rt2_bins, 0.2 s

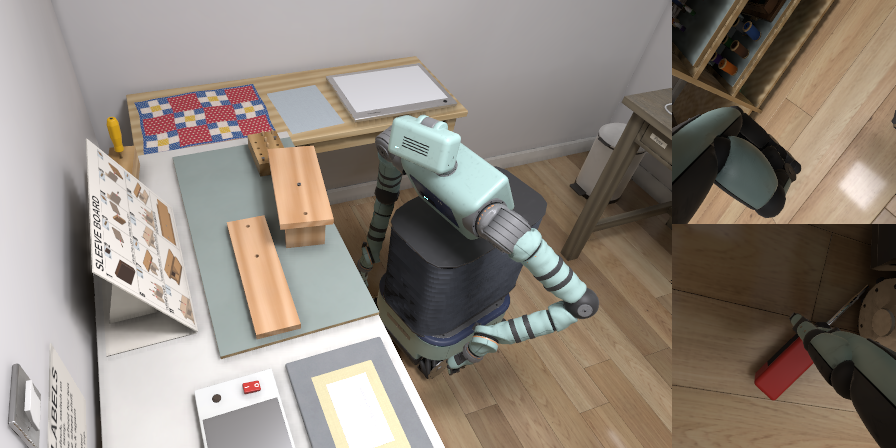R 215 -335 110, 51 -59 -62, -41 47 -78, 26, tips 46 87 63, 22 121 81, 4 130 80. L 264 320 339, -28 12 -95, -88 38 30, 0, tips 18 -37 68, 15 -39 104, 5 -37 62. Base. Camera 1153 779 1867, -43 -57 -70, -82 56 5

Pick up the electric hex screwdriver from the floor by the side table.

0 128 128 130 128 128 128 171 128 128 128 128 128 128 128 127 129 128 128 128 128 128 128 255 128 128 128 128 128 128 128 128 128 128 128 128
